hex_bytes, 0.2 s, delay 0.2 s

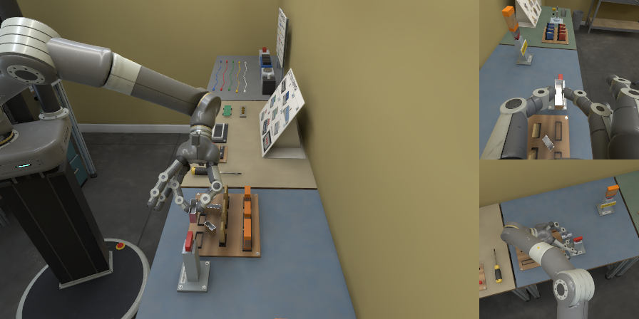R -116 501 503, -5 58 -82, -100 -3 4, 9, tips 0 -17 175, 30 95 176, 0 15 177, -30 96 176. Base. Camera 721, 0 59 81, 100 0 0

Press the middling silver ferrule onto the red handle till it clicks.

80580B8FA800800800FFF800800800800800800800800800800800800800800800
